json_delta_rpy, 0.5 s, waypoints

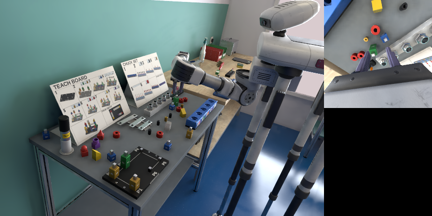R 626 -158 1006, 0 0 -100, 57 82 0, 46. Base. Camera 304 1162 1579, 26 -85 -47, -93 -35 12

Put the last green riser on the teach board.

{"arm": {"position": {"x": -2.0, "y": -44.4, "z": -14.4}, "rotation": {"roll": 0.0, "pitch": 0.0, "yaw": -1.5}}, "base": {"forward": 0.1, "left": 0.2, "turn_left": 0.0}}
